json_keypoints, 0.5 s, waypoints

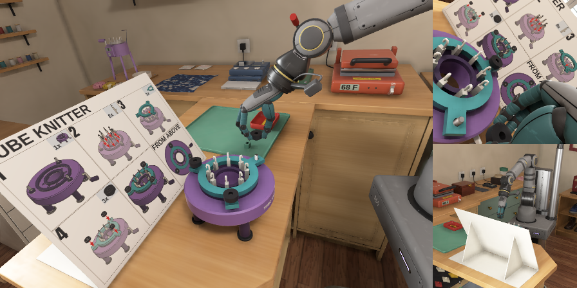R 457 -36 149, 0 -1 -100, 100 9 0, 18, tips 13 24 104, 18 54 105, 3 56 105. Base. Camera 419 448 425, 23 -82 -52, -97 -20 -11
{"arm": {"points": [456.6, -34.7, 268.7, 437.5, -37.4, 148.7, 475.8, -34.0, 148.7], "thumb": [12.7, 24.3, 104.3], "index": [17.7, 54.5, 104.9], "middle": [2.8, 56.2, 105.0]}, "base": [0.0, 0.0, 0.000]}

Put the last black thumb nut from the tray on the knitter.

{"arm": {"points": [455.1, 1.5, 255.3, 443.8, 0.2, 135.3, 467.6, 2.5, 135.4], "thumb": [14.6, 43.8, 97.5], "index": [17.0, 42.5, 100.9], "middle": [3.7, 49.4, 102.7]}, "base": [0.0, -0.1, 0.000]}
